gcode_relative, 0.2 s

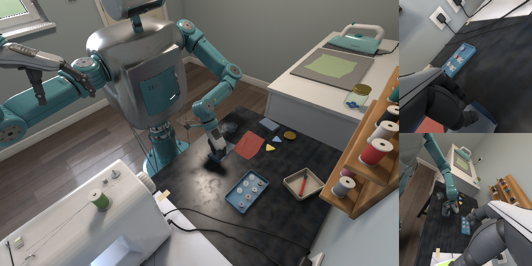R 310 -360 452, 0 0 -100, 50 87 0, 96, tips 15 -12 123, 21 106 124, 4 106 125. L 502 -18 31, -3 1 -100, -99 16 3, 7, tips 15 -31 124, 15 -62 125, 6 -44 75. Camera 841 -398 693, -53 46 -71, 72 69 -9

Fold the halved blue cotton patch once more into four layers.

T2 G91 G1 X-1.6 Y-1.4 Z-8.1 A0.0 B0.5 C-2.7 S7.6
